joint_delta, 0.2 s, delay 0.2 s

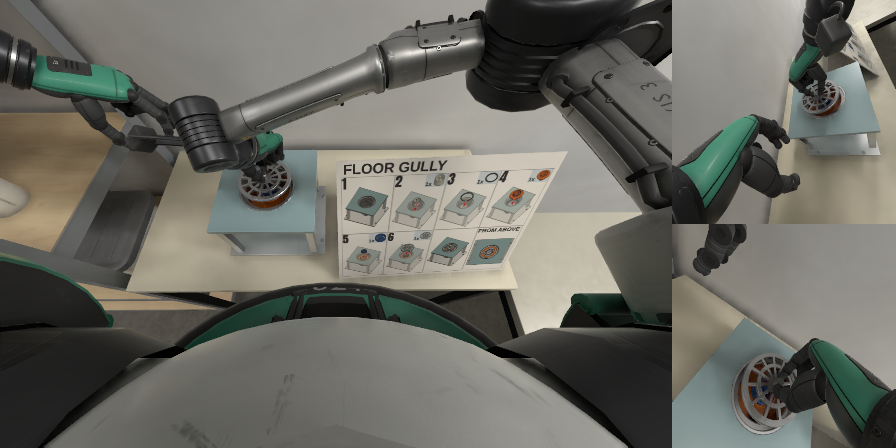R joints 96 -4 -104 99 -124 87 -70, 380 154 196, 0 0 -100, 100 -5 0, 1, tips 16 35 123, 16 58 125, 7 45 62, -10 43 55, -22 42 51. L joints 12 53 15 111 88 -97 -41, 401 341 274, 0 0 -100, -50 87 0, 47, tips 15 -16 125, 24 -78 125, 6 -78 125, -10 -40 66, -21 -39 60. Torso joints 338. Base. Head 0 62. Camera 82 0 573, 43 0 -90, 0 -100 0

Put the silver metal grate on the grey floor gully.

R474498508502475514498499t504526488i505473487m500499500r500500500l500500500 L499500501501500500500499t500500500i500500500m500500500r500500500l500500499 B500500500 E500499
